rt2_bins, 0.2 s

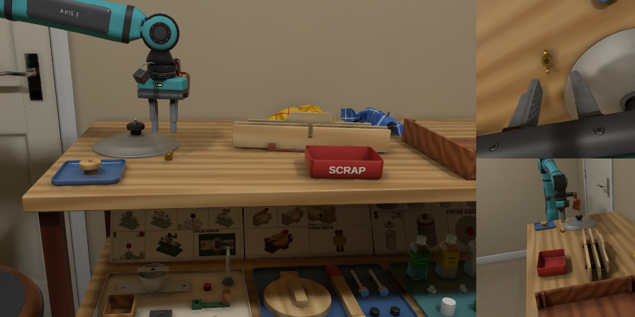R 646 110 80, 0 0 -100, -99 14 0, 36. Camera 885 -959 340, -5 95 -30, 100 6 1

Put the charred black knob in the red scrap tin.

0 103 153 134 128 128 128 172
